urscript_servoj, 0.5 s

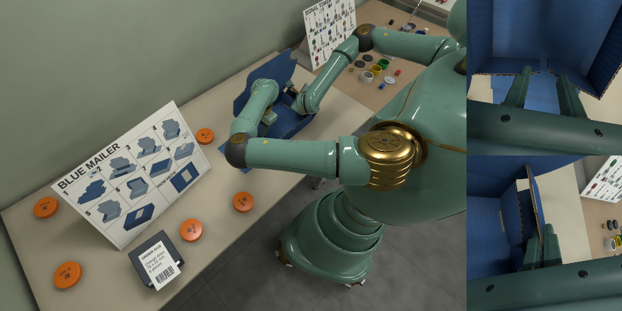R joints 88 3 -120 93 100 -137 136, 480 -109 85, 53 -61 -58, 1 -68 73, 2. L joints 76 35 -88 98 102 -99 6, 466 150 69, 0 0 -100, -100 -3 0, 36. Torso joints 338. Base. Camera 54 664 868, 41 -37 -83, -67 -75 1
servoj([1.5283, 0.0445, -2.0947, 1.6258, 1.7536, -2.3943, 2.3811]) # right
rq_move(250) # right
servoj([1.3283, 0.6060, -1.5355, 1.7118, 1.7836, -1.7339, 0.1081]) # left
rq_move(171) # left
set_torso([0.338])
set_base([0.000, 0.000, 0.0000])

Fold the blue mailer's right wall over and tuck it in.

servoj([1.5410, -0.0534, -2.1121, 1.5456, 1.8353, -2.4355, 2.3895]) # right
rq_move(255) # right
servoj([1.3047, 0.6039, -1.5398, 1.6990, 1.7511, -1.7137, 0.0935]) # left
set_base([0.000, 0.000, 0.0005])
